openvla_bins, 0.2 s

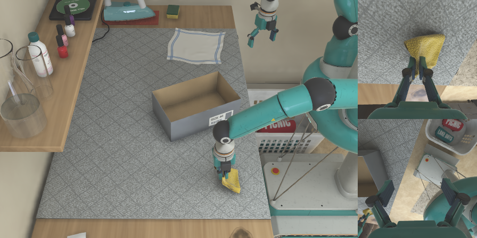R 342 -317 1549, 0 68 73, 90 -31 30, 96. L 156 195 1308, 7 67 74, 99 -12 1, 6. Camera 1151, 1 -68 -74

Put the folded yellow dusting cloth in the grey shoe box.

128 128 128 128 128 128 255 132 113 116 128 115 122 16
